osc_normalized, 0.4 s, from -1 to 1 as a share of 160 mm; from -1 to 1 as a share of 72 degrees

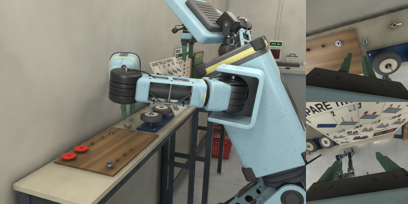R 365 -301 285, 0 0 -100, 0 -100 0, 110. L 492 131 80, 0 0 -100, -45 -89 0, 32. Base. Camera -41 1190 421, 36 -90 -24, -93 -38 2

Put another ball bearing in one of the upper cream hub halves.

[0.000, 0.000, 0.000, 0.000, 0.000, 0.000, -1.00, 0.227, 0.331, -0.180, 0.001, -0.002, 0.020, 0.43, 0.000, 0.000, 0.000]
